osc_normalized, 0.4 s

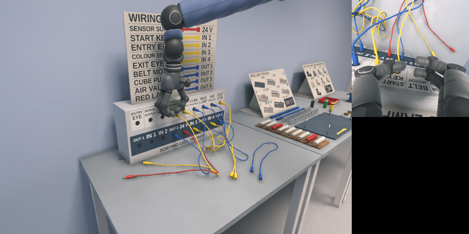R 802 -304 197, 2 -1 -100, 15 99 0, 18, tips 0 -21 158, 15 19 160, -15 19 160. Base. Camera 294 329 493, 58 -74 -36, -79 -61 -1

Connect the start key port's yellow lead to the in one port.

[0.014, 0.447, -0.324, -0.011, -0.005, 0.151, 0.58, 0.000, -0.014, 0.001, 0.000, 0.015, 0.000, 0.000, 0.015, 0.000, 0.000, 0.000, 0.000]
